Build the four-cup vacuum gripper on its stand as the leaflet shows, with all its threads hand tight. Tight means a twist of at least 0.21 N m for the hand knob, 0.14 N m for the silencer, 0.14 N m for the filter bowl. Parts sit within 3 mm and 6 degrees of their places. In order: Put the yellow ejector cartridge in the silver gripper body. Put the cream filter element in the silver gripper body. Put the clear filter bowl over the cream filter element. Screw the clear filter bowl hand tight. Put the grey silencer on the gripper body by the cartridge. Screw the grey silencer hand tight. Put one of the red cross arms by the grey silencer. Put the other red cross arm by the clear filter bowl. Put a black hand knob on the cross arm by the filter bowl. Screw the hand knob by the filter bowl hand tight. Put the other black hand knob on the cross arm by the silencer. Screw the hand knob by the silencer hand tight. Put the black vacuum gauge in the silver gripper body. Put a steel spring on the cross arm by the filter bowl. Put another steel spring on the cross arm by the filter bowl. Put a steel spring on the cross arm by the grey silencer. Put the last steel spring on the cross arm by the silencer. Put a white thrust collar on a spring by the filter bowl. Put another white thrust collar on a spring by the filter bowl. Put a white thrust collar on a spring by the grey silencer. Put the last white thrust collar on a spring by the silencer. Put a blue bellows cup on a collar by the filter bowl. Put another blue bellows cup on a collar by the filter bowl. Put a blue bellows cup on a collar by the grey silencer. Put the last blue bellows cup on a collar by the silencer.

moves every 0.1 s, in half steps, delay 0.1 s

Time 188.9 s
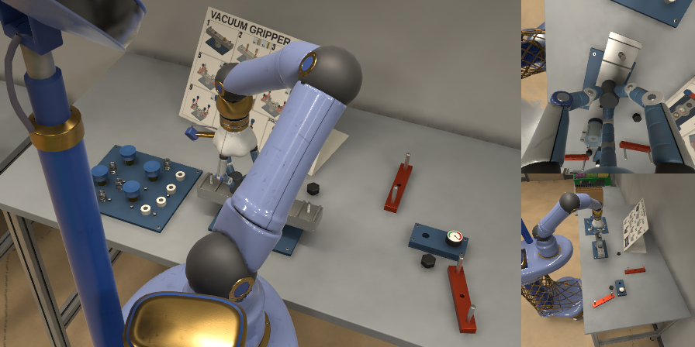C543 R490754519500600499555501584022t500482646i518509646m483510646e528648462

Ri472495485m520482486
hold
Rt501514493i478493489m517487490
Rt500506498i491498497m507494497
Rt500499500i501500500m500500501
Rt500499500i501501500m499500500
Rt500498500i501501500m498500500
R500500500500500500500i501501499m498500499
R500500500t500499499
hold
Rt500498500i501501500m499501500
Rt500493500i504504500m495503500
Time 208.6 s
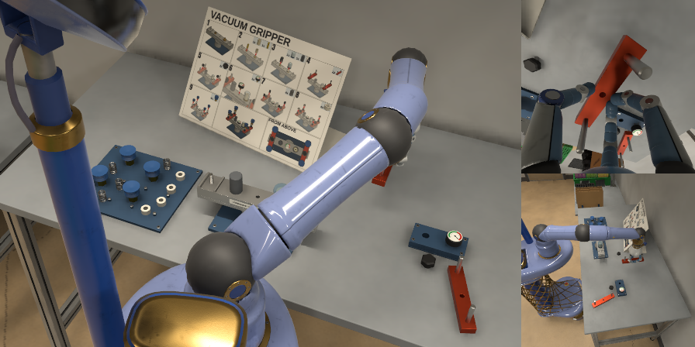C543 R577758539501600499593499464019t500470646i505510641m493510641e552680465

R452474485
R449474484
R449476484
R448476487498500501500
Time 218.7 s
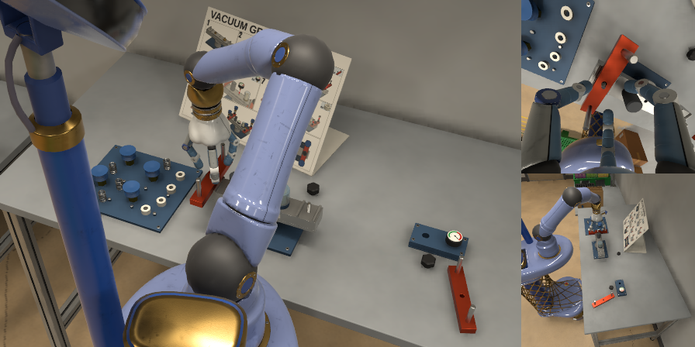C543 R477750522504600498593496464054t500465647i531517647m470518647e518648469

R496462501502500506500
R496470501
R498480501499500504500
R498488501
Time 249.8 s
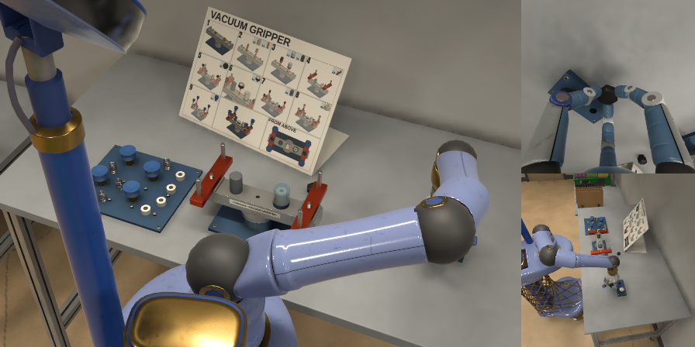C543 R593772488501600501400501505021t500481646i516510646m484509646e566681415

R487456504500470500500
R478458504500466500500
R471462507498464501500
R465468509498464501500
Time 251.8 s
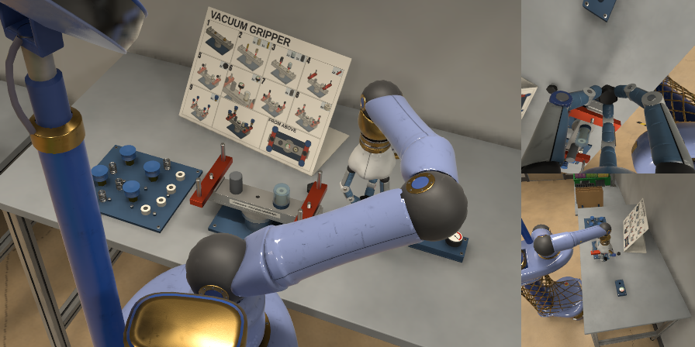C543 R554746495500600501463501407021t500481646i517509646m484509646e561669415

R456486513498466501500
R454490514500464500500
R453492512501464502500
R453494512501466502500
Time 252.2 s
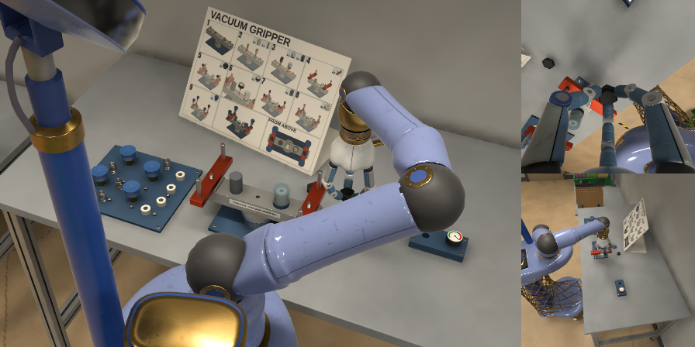C543 R544744497500600501488501401021t500481646i517509646m484509646e561669419

R454498514500468500500
R456502513500474500500
R456506513501484502500
R464514513501492502500
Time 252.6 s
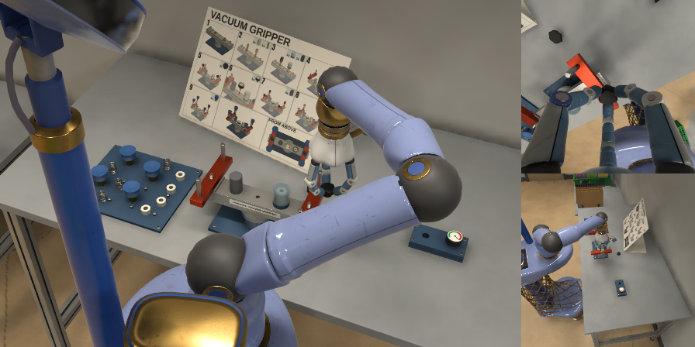C543 R535743500500600500512501401021t500481646i517509646m484509646e561669424

R472522511
R481526508
R489522505
R492516502
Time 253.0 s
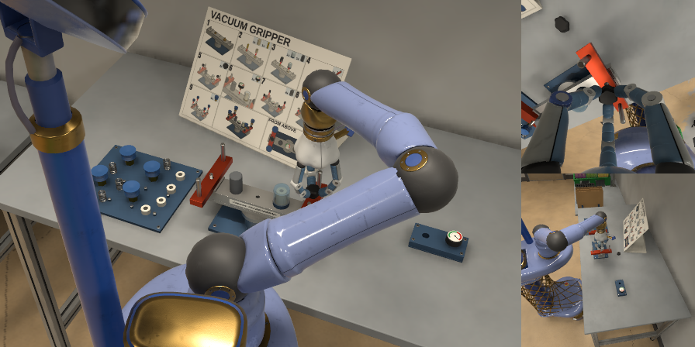C543 R528747502499600501515501401021t500481646i517509646m484509646e561670429

R495510504
hold
hold
hold
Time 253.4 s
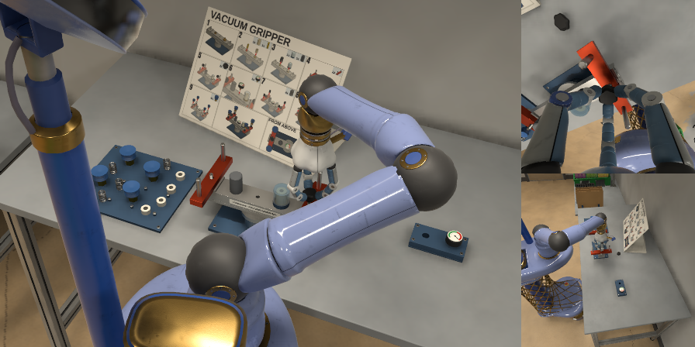C543 R527750503499600501515501401021t500481646i517509646m484509646e561671431

R501500498
R501504496
R500504494
R498504494
Rt500514493i486490492m515492492
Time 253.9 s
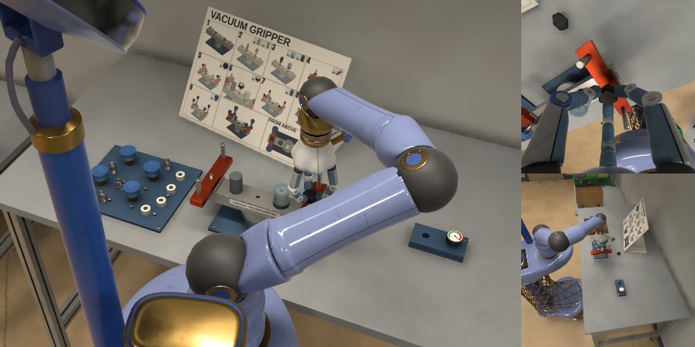C543 R527750502499600501515501401021t500481646i517509646m484509646e561671430

hold
hold
R500500500
R500502500
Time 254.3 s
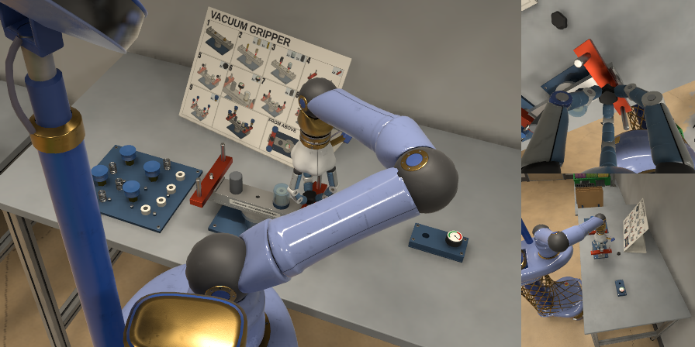C543 R527751502499600501515501401021t500481646i517509646m485509646e561671430

hold
R500502500
R500502500
R498504501
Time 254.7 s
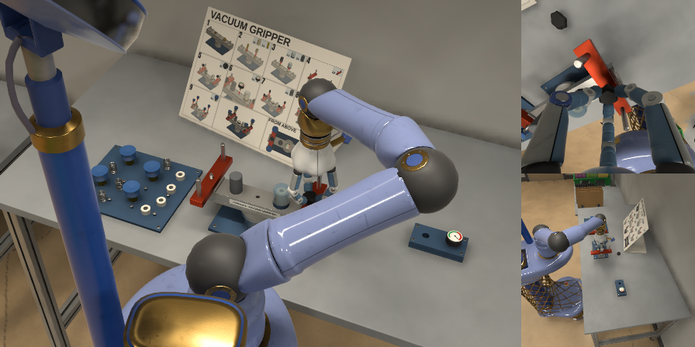C543 R527751502499600501515501401021t500481646i517509646m485509646e561671430

R498504501
hold
R500502500t500513494m514490492
hold
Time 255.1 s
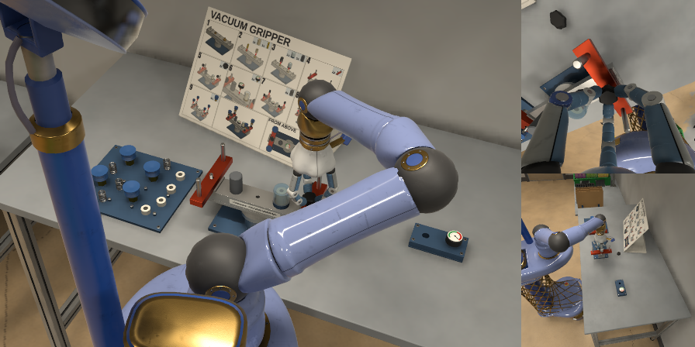C543 R527752502499600501515501401021t500481646i517509646m485509646e562671430

R501502502
R501502502e503508503
R502504499
hold
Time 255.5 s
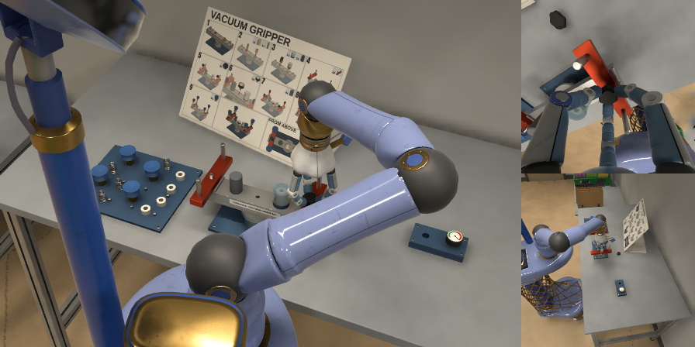C543 R527753502499600501515501401021t500481646i517509646m484509646e562672430

R501502498
R500502500
R500504500
R502504499
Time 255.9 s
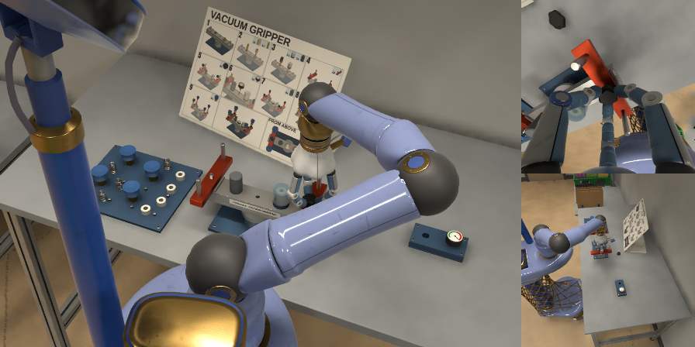C543 R527753502499600501515501401021t500481646i517509646m484509646e562673430

R502504499
hold
R500498500
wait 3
R502500499i486491493m515492492
hold
R502500499500506500500
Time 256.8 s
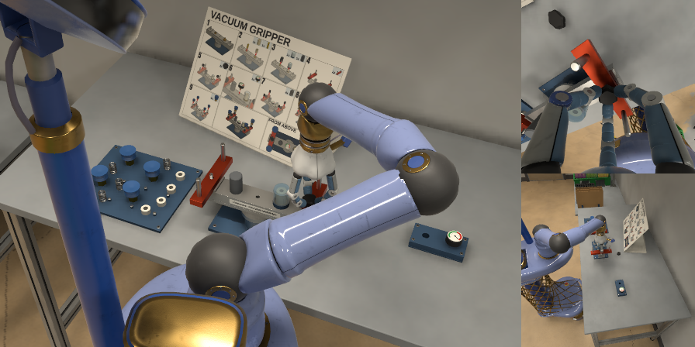C543 R527753502499600501515501401021t500481646i516509646m484509646e562673430

R500500500500514500500
R500500500499532498500
R502500499500554500500
R502500499500576500500
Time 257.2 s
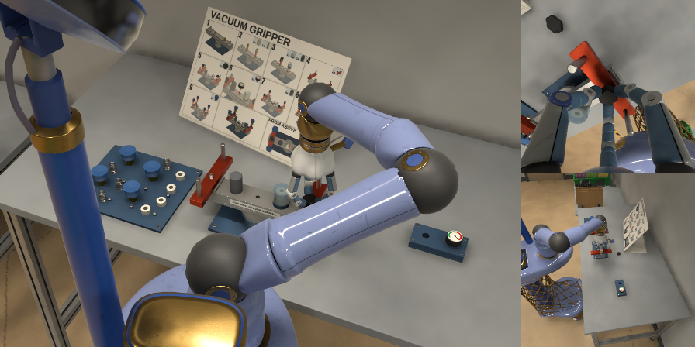C543 R527753502499600501504501400021t500481646i517509646m484509646e561671431

R502502499500590500500
R502502499500598500500
R502500499500602500500
R502500499500604500500
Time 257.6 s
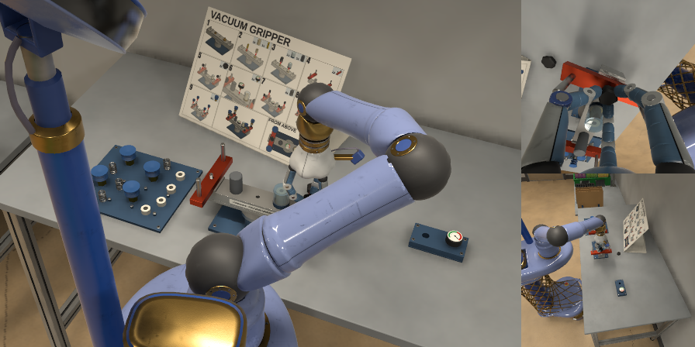C543 R527754503500600501445501417021t500481646i517509646m484510646e557664431

R502500499500604500500
R501502498500602500500
R501502498500602500500
R501500498498602501500i485492493m515490492
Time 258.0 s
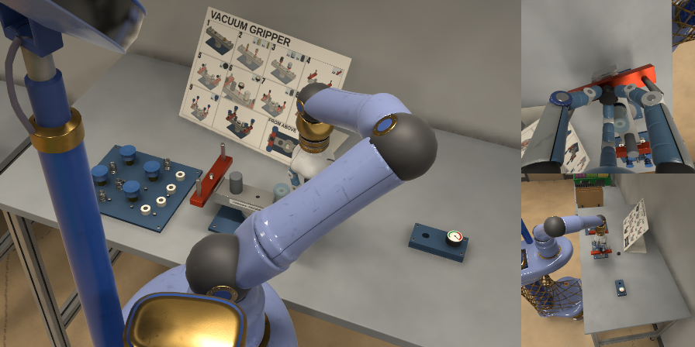C543 R527754504501600501403501477021t500481646i517509646m484510646e551656433

R501500498498602501500
R499502498500604500500
R499500498500602500500
R499500498500602500500
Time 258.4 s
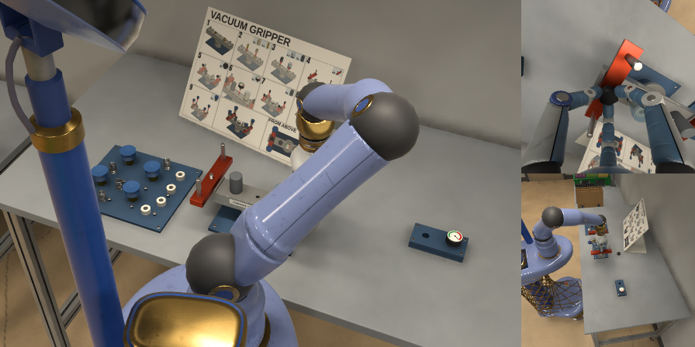C543 R528754504501600500413501549021t500481646i516510646m484510646e544649435

R501502498500602500500
R501500498500602500500
R502500499500602500500
R500502500500604500500
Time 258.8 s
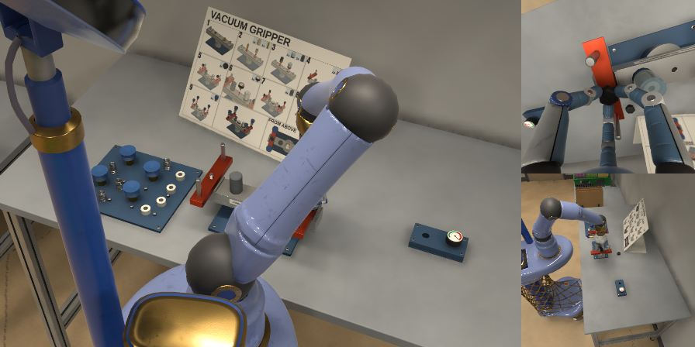C543 R529754504501600500469501595021t500482646i516510647m484510646e536643437

R499502498500602500500
R499502498500602500500
R499500498500602500500
R499500498500602500500e483492507
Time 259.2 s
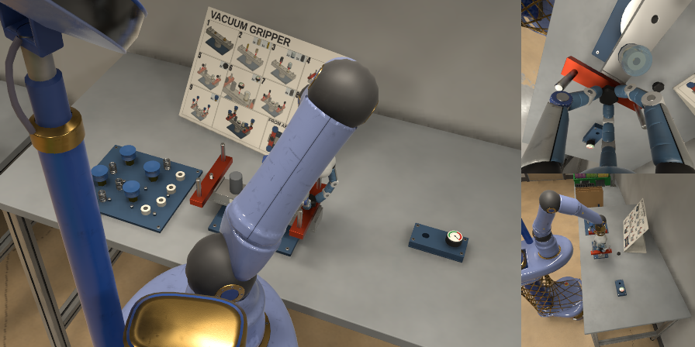C543 R530754503501600499542500591021t500482646i517510647m484510646e529639440

R499502498500602500500i484491491m515489491e497498503
R500502500500604500500e502502499
R500500500500602500500e502502499
R499500498500598500500e498500501
